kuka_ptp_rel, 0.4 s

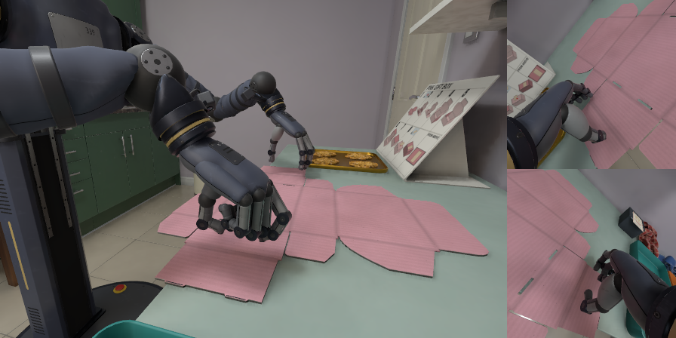R joints 43 48 -53 110 34 -76 53, 549 -225 831, -3 1 -100, 100 -3 -3, 27, tips 16 18 107, 16 76 108, 6 44 74, -10 40 66, -22 40 60. L joints 42 38 -44 103 42 -76 25, 565 174 842, -6 2 -100, -94 34 7, 79, tips 15 -1 125, 21 -93 125, 4 -96 125, -12 -94 122, -28 -95 107. Torso joints 655. Base. Camera 633 -507 1011, -22 94 -27, 97 23 1

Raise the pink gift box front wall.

R: PTP_REL {A1 -5.40, A2 -0.19, A3 -1.91, A4 10.77, A5 -13.55, A6 -2.67, A7 9.50}
L: PTP_REL {A1 1.67, A2 -1.47, A3 -1.79, A4 -2.24, A5 8.02, A6 4.06, A7 -14.80}
L: GRIP(77.4)
L: SET_thumb({thumb_x 0.0, thumb_y 2.9, thumb_z 0.0})
L: SET_index({index_x 0.0, index_y -2.2, index_z -0.1})
L: SET_middle({middle_x 0.0, middle_y 1.1, middle_z 0.0})
